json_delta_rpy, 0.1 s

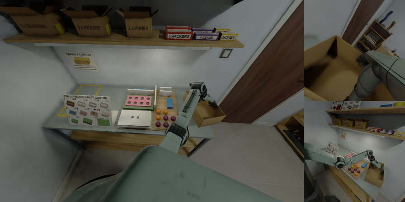R -101 -735 214, 0 0 -100, -83 -56 0, 115, tips 18 -16 144, 27 137 142, 6 129 145, -16 137 139. Base. Head -66 49. Camera 62 -72 882, 27 -60 -75, -91 -41 0

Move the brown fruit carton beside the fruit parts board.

{"arm": {"position": {"x": 9.8, "y": -1.2, "z": -0.1}, "rotation": {"roll": 0.0, "pitch": 0.1, "yaw": 0.9}}, "base": {"forward": 0.0, "left": 0.0, "turn_left": -0.8}}
